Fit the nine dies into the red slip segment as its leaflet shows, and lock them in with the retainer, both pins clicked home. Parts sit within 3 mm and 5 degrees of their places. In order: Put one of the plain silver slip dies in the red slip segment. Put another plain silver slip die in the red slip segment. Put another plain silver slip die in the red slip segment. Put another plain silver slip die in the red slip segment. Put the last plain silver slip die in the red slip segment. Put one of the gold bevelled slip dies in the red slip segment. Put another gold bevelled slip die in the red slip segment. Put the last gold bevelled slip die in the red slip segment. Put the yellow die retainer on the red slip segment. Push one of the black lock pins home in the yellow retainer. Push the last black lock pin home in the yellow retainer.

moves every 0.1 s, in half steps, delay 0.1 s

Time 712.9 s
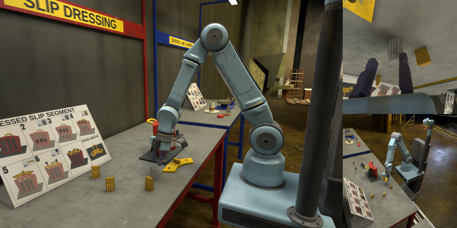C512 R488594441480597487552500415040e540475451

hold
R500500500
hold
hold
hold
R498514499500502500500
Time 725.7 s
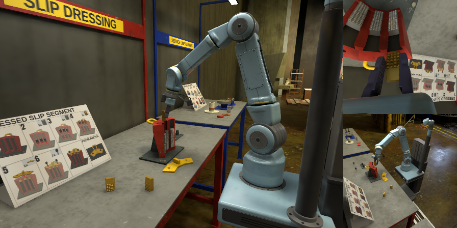C512 R495558489476597499501500400025e567465454

hold
R500500500
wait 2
R500504500
R500514500500500497500
R498518499
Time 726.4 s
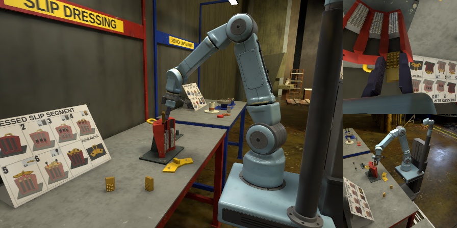C512 R495560489476597500500500400025e566466455

R498518499
R500522500
R500530500
R500536500
R500540500
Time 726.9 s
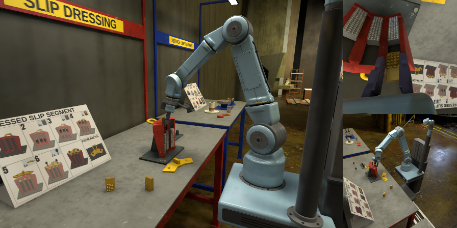C512 R494565489477597500500500400025e563467458

R500534500
R500522500500500500514
R500510500500500500504
R500504500
hold
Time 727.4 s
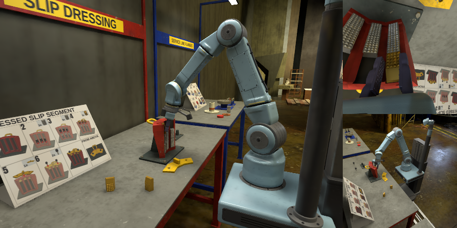C512 R494574489477597499500499400027e559469461

hold
hold
R524494497501502498500
R546488492
R551486480500508500500
R539492470500512500511
